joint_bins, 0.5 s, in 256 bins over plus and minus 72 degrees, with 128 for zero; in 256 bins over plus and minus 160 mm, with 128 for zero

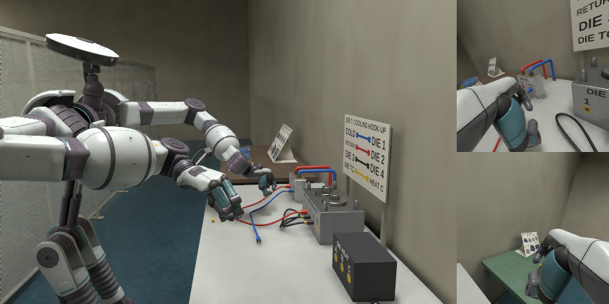R joints 145 87 -143 137 18 -95 125, 556 -519 311, 51 -25 -83, 31 -84 44, 9, tips 24 38 134, 26 79 136, 9 54 93. L joints 104 49 -120 107 28 -82 142, 749 328 105, 39 3 -92, -49 -84 -24, 11, tips 24 -36 134, 26 -80 136, 9 -55 92. Torso joints 540. Base. Camera 543 -1280 619, 0 98 -19, 100 -1 -3

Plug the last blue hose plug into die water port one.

128 128 128 128 128 128 128 18 128 128 128 128 128 128 128 128 128 129 122 125 141 120 144 116 22 128 128 128 128 128 128 128 128 128 128 128 128 128
